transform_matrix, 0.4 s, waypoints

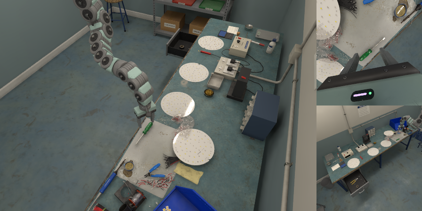R 573 -243 942, 0 -1 -100, -57 -82 1, 69. Base. Camera 954 -863 1939, -28 59 -76, 90 43 0
matrix: 0.823 -0.568 -0.002 0.573 -0.568 -0.823 -0.007 -0.243 0.002 0.007 -1.000 0.942; gripper: 0.069
base: 0.000 0.000 0.000

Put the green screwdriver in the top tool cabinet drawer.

matrix: 0.357 -0.934 0.003 0.557 -0.934 -0.357 0.002 -0.202 -0.001 -0.004 -1.000 0.928; gripper: 0.052
